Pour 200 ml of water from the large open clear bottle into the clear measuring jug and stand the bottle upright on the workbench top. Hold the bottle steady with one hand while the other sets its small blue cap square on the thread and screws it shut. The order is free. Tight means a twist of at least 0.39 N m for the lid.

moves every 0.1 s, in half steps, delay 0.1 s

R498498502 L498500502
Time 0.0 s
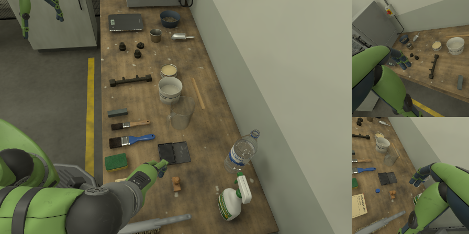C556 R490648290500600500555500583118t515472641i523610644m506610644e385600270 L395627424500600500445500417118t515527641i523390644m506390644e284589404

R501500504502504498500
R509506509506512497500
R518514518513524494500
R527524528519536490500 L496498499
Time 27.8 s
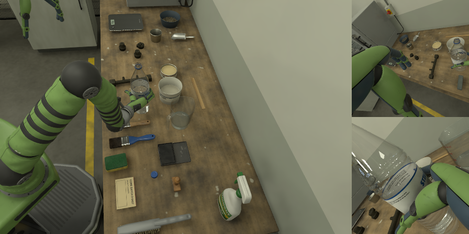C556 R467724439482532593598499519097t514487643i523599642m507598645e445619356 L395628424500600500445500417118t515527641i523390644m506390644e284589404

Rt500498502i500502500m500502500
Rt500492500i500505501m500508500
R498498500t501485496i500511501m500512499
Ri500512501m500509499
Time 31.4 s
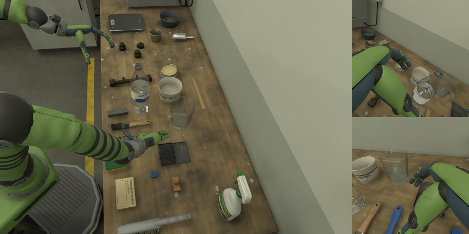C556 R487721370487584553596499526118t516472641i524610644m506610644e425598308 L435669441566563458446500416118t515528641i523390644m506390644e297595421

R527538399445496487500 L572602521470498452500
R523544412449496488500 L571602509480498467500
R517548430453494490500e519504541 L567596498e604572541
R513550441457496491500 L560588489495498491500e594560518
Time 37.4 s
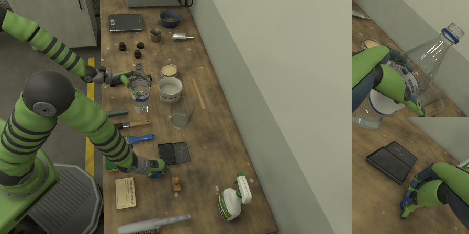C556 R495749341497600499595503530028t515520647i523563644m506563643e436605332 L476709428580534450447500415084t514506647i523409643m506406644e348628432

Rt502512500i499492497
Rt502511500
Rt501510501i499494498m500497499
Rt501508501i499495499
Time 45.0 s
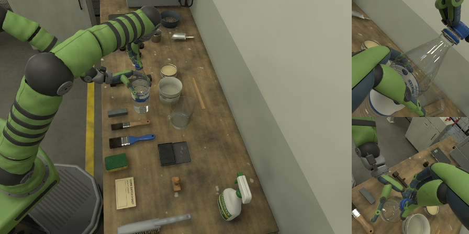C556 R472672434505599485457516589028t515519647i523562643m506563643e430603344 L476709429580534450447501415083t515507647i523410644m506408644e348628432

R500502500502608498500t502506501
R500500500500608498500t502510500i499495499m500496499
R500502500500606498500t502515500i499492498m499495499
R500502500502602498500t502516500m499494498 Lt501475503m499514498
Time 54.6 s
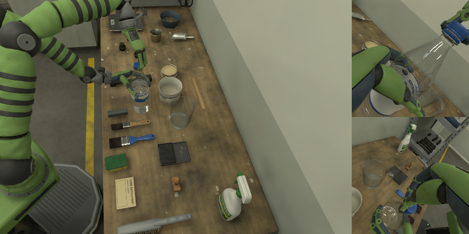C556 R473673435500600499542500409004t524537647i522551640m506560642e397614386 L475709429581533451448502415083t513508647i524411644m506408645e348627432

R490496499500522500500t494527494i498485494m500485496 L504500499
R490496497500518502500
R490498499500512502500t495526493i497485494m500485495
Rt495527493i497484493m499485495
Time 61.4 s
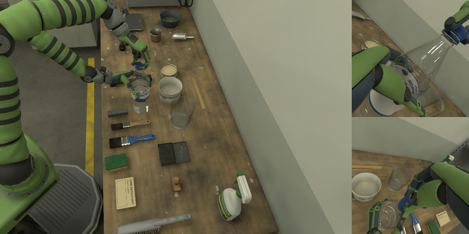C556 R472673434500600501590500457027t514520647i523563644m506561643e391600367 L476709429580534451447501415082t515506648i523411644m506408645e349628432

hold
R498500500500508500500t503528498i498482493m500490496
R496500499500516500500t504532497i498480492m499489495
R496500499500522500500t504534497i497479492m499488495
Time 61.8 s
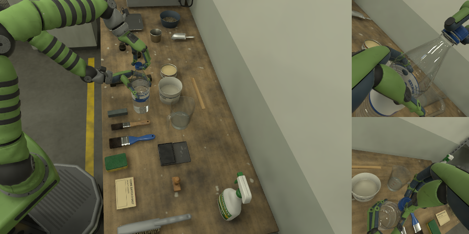C556 R472673434500600500589500454027t514520647i523563644m506561644e391600368 L476709429580534451447501415082t515506648i523410644m506408645e349628432

R496500499500522500500t505533498
R498500498500522500500
R498500498500522500500
R498502498500516500500
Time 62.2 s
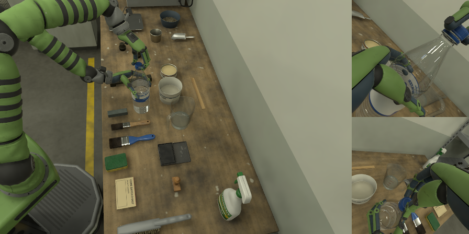C556 R472673434500600501581500442026t511521647i523563644m505561644e391603372 L476709428580534450447501415082t515506647i523411644m506408645e348628432

hold
Rt510532498
hold
hold
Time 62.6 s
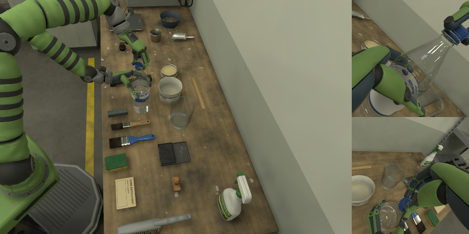C556 R472673434500600501579500439026t511521647i524562644m505561644e391603373 L476709428580534450447501415082t514506647i523411644m506408645e348628432

R496502499500508500500
R498502500500514500500
R498502500500518500500t511532497
R500502500500518502500
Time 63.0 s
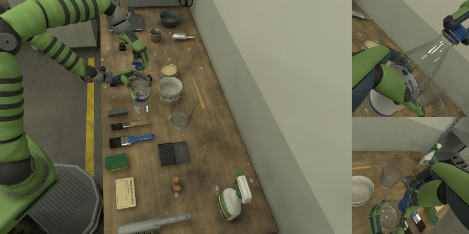C556 R472673435500600501576500435026t512521647i524562644m505561644e391604375 L476709429580534450447501415082t514506647i523411644m506408645e348628433

R500502500500518502500
R500502500500518500500
R498502498500514500500
R498502498t512533499
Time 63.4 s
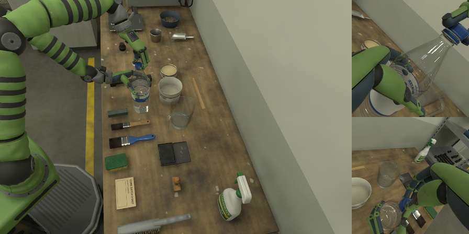C556 R472673435500600501570501429026t512521646i524562644m505562644e392606378 L476709429580534450447500415082t514506647i523411644m506408645e348628433

hold
hold
hold
R496502498498510500500
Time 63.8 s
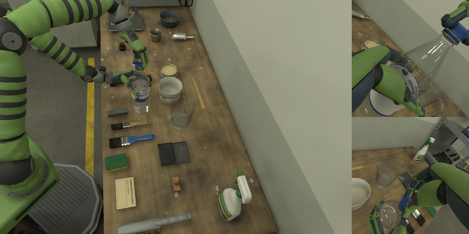C556 R472673435500600501569501428026t512521648i524562644m505561644e392606378 L476709429580534450447500415082t514506647i523411644m506408646e348628433

R495504495498518500500
R495504495500524500500
R495504495500524500500t512533497i496479491
R495504495500518500500
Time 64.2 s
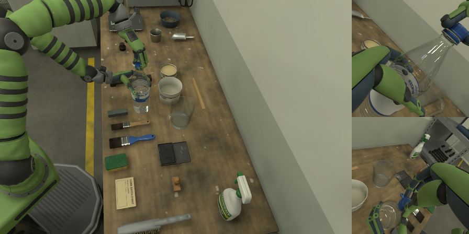C556 R472673434500600501561500421025t513521648i524563644m505560644e393608380 L476709429580534450447500415082t514506647i523411644m506408646e348628433

hold
hold
hold
R498498498500500500500
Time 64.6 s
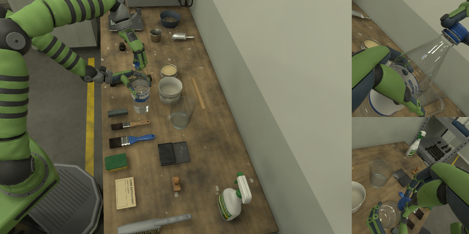C556 R471673434500600501559500419025t514521647i524563644m505559643e393609381 L476709429580534450446501416082t514506647i523411644m506408646e348628433

hold
hold
hold
Rt507520500i497486495m500494497 Lt502485502i499514499m499508499
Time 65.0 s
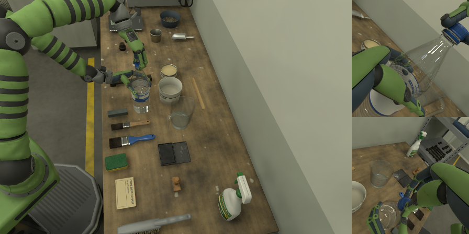C556 R471673434500600501560501420025t514521647i524563644m505559643e393608380 L476709429579534450446500416082t514506647i523411644m506408646e348628433

Rt501503500i499498499m500499499 Lt500498500i500503500m500501500
Rt500499500i500501500m500501500 Lt500499499i500499500m500499500
Rt500499500i500501500m500502500 Lt500499499m500499500
Rt501498500i500502500m500502500 Li500500501m500499500
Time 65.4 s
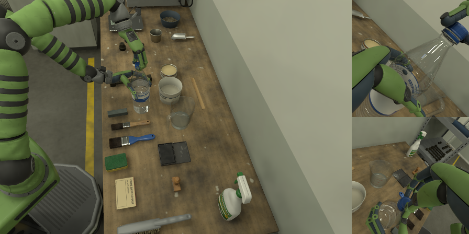C556 R471673434500600501559501419029t513519647i524565644m505560643e393609380 L476709428580534450447500415091t514513645i523407644m506406646e348628433

Rt501498500i500502500m500503500 Lt500499501i500500501m500499500
Rt502492499i500507499m500510500 Lt501503500i500492500m500492499
Rt502484498i499511499m500515500 Lt502511498i499486500m500485498
Rt501480497i499515500m501518500 Lt502515495i499481499m500485498
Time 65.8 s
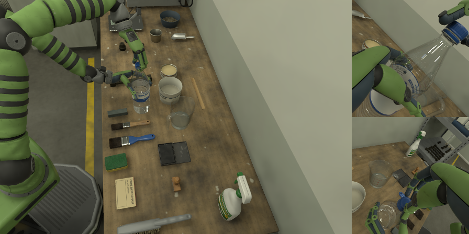C556 R471673434500600501559500419046t515510646i524572643m505570643e393609381 L476709429580534451447500415106t515518644i523397644m506397645e348628432

Rt500481497i499516500m501518500 Li500490500m500492499
Rt500490498i500512500 Lt500505498i500499500
hold
hold
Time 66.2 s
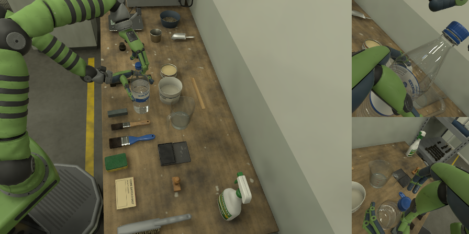C556 R471673434500600501559500419079t515494644i523588644m506587643e393609381 L476709429580534451447500415118t516529640i523388644m506389644e348627432

hold
hold
hold
hold
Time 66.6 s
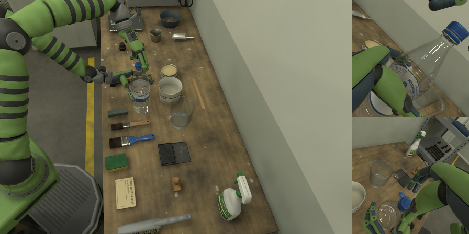C556 R471673434500600501559500419080t515494644i523589643m506588643e393609381 L476709429580534451447500415118t516528641i523389644m506389644e348627432

hold
hold
hold
hold
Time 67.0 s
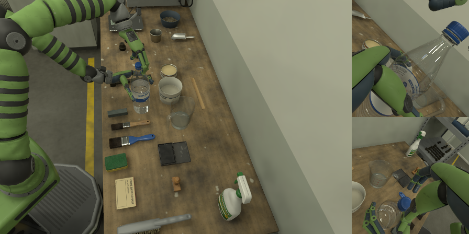C556 R471673434500600501559500419080t515494644i523589643m506588643e393609381 L476709429580534451447500415118t516528641i523389644m506389644e348627432

hold
hold
hold
hold
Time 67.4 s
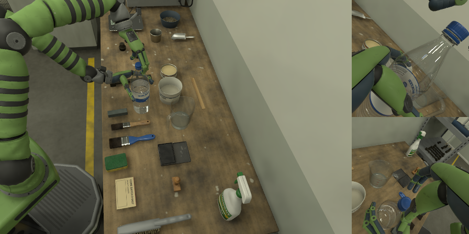C556 R471673434500600501559500419080t515494644i523589643m506588643e393609381 L476709429580534451447500415118t516528641i523389644m506389644e348627432

hold
hold
hold
hold
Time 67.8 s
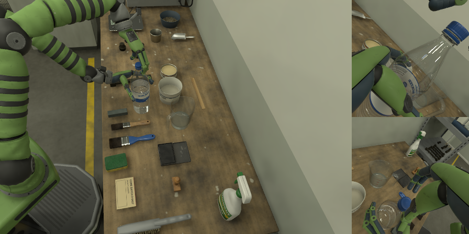C556 R471673434500600501559500419080t515494644i523589643m506588643e393609381 L476709429580534451447500415118t516528641i523389644m506389644e348627432

hold
hold
hold
hold
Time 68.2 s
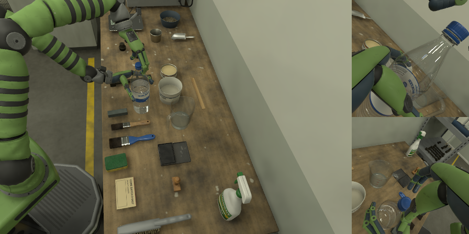C556 R471673434500600501559500419080t515494644i523589643m506588643e393609381 L476709429580534451447500415118t516528641i523389644m506389644e348627432

hold
hold
hold
hold
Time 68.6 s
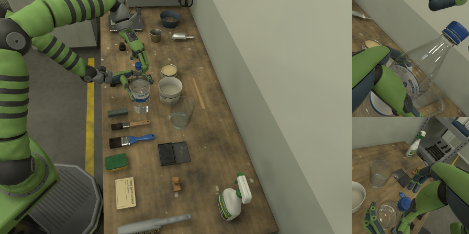C556 R471673434500600501559500419080t515494644i523589643m506588643e393609381 L476709429580534451447500415118t516528641i523389644m506389644e348627432

hold
hold
hold
hold
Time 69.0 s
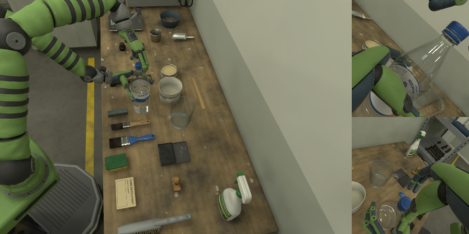C556 R471673434500600501559500419080t515494644i523589643m506588643e393609381 L476709429580534451447500415118t516528641i523389644m506389644e348627432

hold
hold
hold
hold
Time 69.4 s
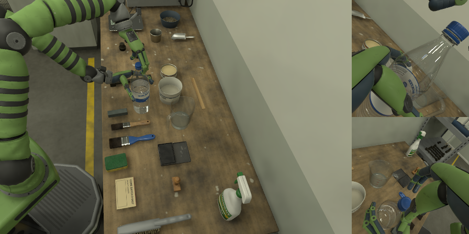C556 R471673434500600501559500419080t515494644i523589643m506588643e393609381 L476709429580534451447500415118t516528641i523389644m506389644e348627432

hold
hold
hold
hold
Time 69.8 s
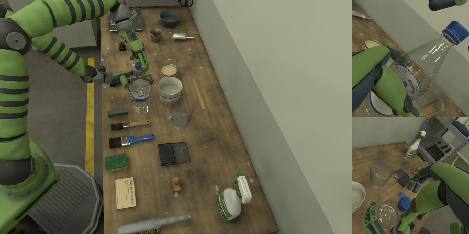C556 R471673434500600501559500419080t515494644i523589643m506588643e393609381 L476709429580534451447500415118t516528641i523389644m506389644e348627432

hold
hold
hold
R496492499
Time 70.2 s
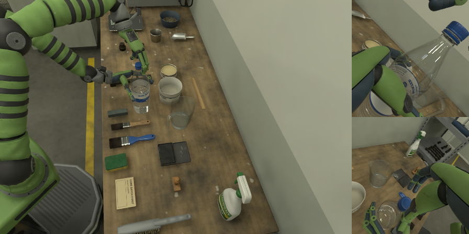C556 R471673434500600501559500419080t515494644i523589643m506588643e393609381 L476709429580534451447500415118t516528641i523389644m506389644e348627432

R496476498500504500500
R493456493500502500500 L492496503
R484436480500496500500 L478488513
R474430468500486500500 L456478527
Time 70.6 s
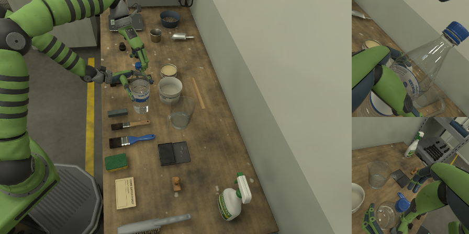C556 R471667433500600501559500419080t515494644i523589643m506588643e393607379 L475709429580534451447500415118t516528641i523389644m506389644e347627433

R461440455500474500500 L434468544
R454456446500464500500 L419460552
R447470437500460500500 L412454559
R447478437498462500500 L413444553e412456527
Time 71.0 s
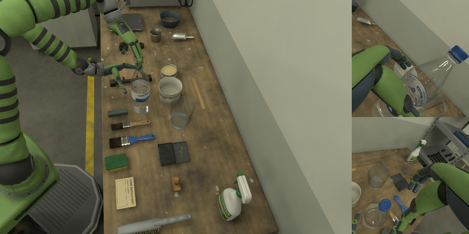C556 R465659426500600501571501429080t515494644i523589643m506588643e389600368 L464703437580534451448500415118t516528641i523389644m506389644e339622437

R456484446498468500500 L420430544
R469490462498476500500 L431426534
R482494480 L451432522
L468450512
